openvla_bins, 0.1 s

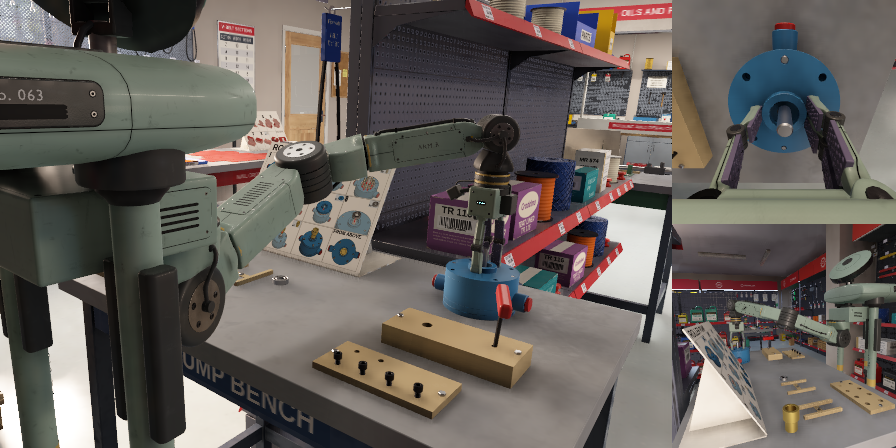R 288 71 1024, -3 97 24, 61 -17 78, 53. Base. Camera 399, 3 -97 -24

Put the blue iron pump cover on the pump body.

128 128 128 128 129 128 92 128 128 128
